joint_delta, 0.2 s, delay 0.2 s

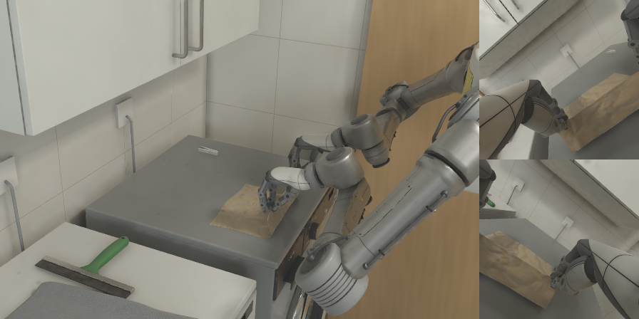R joints 39 46 -81 131 -14 -90 94, 525 -120 93, 35 0 -94, 94 0 35, 0, tips 17 42 135, 25 54 136, 7 54 137, -11 51 132. L joints 31 37 -72 128 -17 -92 83, 524 91 92, 35 0 -94, -94 0 -35, 0, tips 17 -40 135, 25 -51 134, 7 -53 136, -11 -51 131. Torso joints 803. Camera 135 1238 787, 35 -83 -43, -91 -40 4

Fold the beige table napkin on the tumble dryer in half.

R593502597441837538426500t502512496i498493498m499494497 L584486617440813484429500t502487496i499505498m499504498r500499500
